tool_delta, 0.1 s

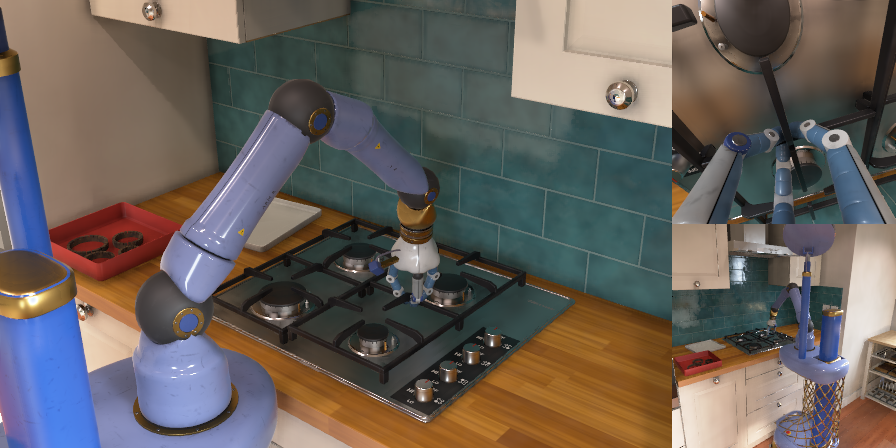R 121 838 1457, -1 98 18, -6 -18 98, 6, tips 0 -5 145, 12 6 146, -13 7 146. Base. Camera 882, -1 42 91, 100 3 0

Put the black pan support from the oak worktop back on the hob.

R500500504512500500522t499522485i465485471m536482469
